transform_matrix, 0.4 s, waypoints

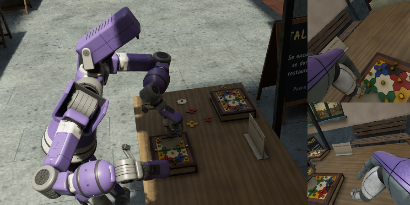R 335 -346 212, -5 71 -70, 100 6 0, 15, tips 15 26 124, 15 68 125, 6 44 74, -10 40 66. L 387 -27 131, 0 0 -100, -96 28 0, 7, tips 15 -31 125, 15 -63 125, 6 -44 74, -10 -40 66. Base. Camera 438 -1413 1135, -8 85 -51, 100 4 -9
right matrix: -0.046 0.998 -0.046 0.335 0.703 0.065 0.708 -0.346 0.710 0.000 -0.705 0.212; gripper: 0.015; thumb: 0.015 0.026 0.124; index: 0.015 0.068 0.125; middle: 0.006 0.044 0.074; ring: -0.010 0.040 0.066
left matrix: -0.275 -0.961 -0.001 0.387 -0.961 0.275 -0.004 -0.027 0.004 -0.001 -1.000 0.131; gripper: 0.007; thumb: 0.015 -0.031 0.125; index: 0.015 -0.063 0.125; middle: 0.006 -0.044 0.074; ring: -0.010 -0.040 0.066
base: 0.000 0.000 0.000

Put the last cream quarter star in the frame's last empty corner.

right matrix: -0.046 0.998 -0.046 0.335 0.703 0.065 0.708 -0.346 0.709 0.000 -0.705 0.212; gripper: 0.014; ring: -0.010 0.040 0.065
left matrix: -0.234 -0.972 0.000 0.390 -0.972 0.234 -0.003 -0.018 0.003 0.000 -1.000 0.137; thumb: 0.015 -0.030 0.125; ring: -0.010 -0.040 0.065
